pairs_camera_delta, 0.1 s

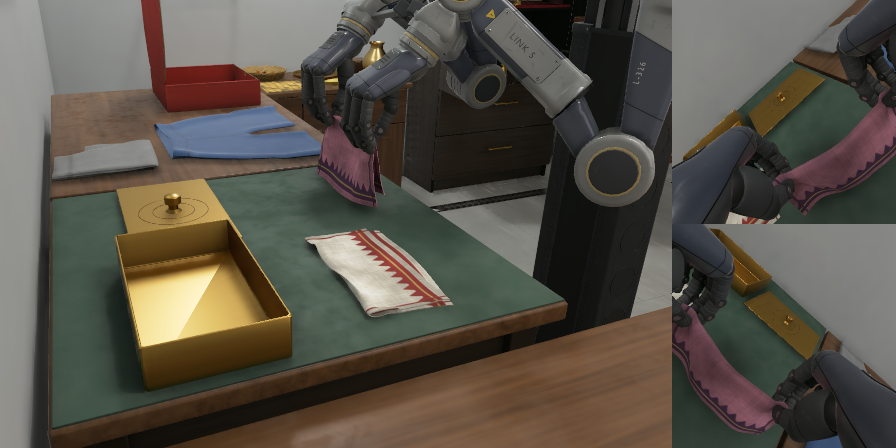R -9 -182 1015, 1 93 37, -84 21 -50, 0, tips 15 42 123, 22 55 126, 4 54 124, -12 49 122, -28 51 109. L 50 -122 881, -3 89 46, 98 -8 21, 0, tips 15 -44 121, 20 -57 124, 4 -56 123, -13 -54 122, -28 -56 109. Base. Camera 359, 1 -91 -41

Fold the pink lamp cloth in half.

R: position x=+0 y=+1 z=+0 rotation rx=+0.0 ry=+0.0 rz=-0.1 thumb thumb_x=+2 thumb_y=+16 thumb_z=-6 index index_x=-1 index_y=-12 index_z=-5 middle middle_x=+0 middle_y=-4 middle_z=-2 ring ring_x=+0 ring_y=+0 ring_z=+0 little little_x=+0 little_y=+0 little_z=+0 | L: position x=+0 y=-1 z=+0 rotation rx=+0.0 ry=+0.0 rz=-0.1 thumb thumb_x=+1 thumb_y=-10 thumb_z=-4 index index_x=+0 index_y=+8 index_z=-3 middle middle_x=+0 middle_y=+1 middle_z=+0 ring ring_x=+0 ring_y=+0 ring_z=+0 little little_x=+0 little_y=+0 little_z=+0 | base forward=+0 left=+0 turn_left=+0.0
